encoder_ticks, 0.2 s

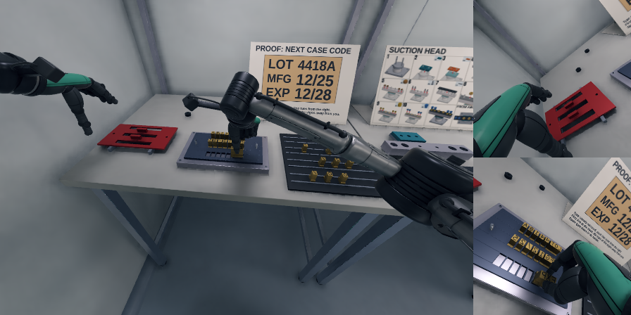R joints 85 23 -68 97 39 -98 72, 584 -31 54, 0 0 -100, 98 -20 0, 3, tips 15 33 124, 17 56 126, 6 45 63, -11 43 55, -22 42 50. L joints 86 73 -58 103 71 -59 22, 613 332 150, 24 -4 -97, -96 15 -24, 96, tips 15 12 123, 21 -106 124, 4 -106 125, -13 -107 122, -28 -104 102. Torso joints 180. Base. Camera 181 -4 373, 74 -4 -67, -5 -100 1
3010,2309,1279,3155,2491,934,2872,3,15,33,124,17,56,126,6,45,63,-11,43,55,-22,42,50,3022,2877,1391,3218,2861,1373,2297,96,15,12,123,21,-106,124,4,-106,125,-13,-107,122,-28,-104,102,180,0,0,2048

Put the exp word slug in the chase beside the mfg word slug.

3007,2311,1278,3155,2489,937,2872,0,17,47,120,19,42,120,6,45,63,-10,43,56,-21,41,51,3022,2877,1391,3218,2861,1373,2297,96,15,12,123,21,-106,124,4,-106,125,-13,-107,122,-28,-104,102,180,0,0,2048
